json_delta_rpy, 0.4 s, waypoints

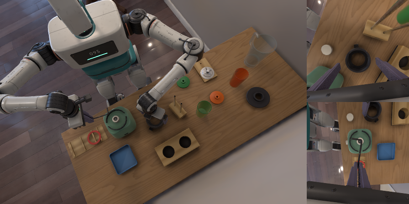R 410 -128 247, 1 0 -100, 100 0 1, 4. L 458 159 90, 0 0 -100, 69 72 0, 125. Base. Camera 712 188 1067, -33 -1 -95, 30 95 -11

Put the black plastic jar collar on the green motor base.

{"right": {"position": {"x": 0.2, "y": 0.3, "z": 0.1}, "rotation": {"roll": 0.1, "pitch": 0.0, "yaw": 0.0}, "grip": 0.00}, "left": {"position": {"x": 1.0, "y": -0.4, "z": -59.9}, "rotation": {"roll": -0.1, "pitch": 0.0, "yaw": -0.9}}, "base": {"forward": -0.2, "left": 0.0, "turn_left": 0.0}}
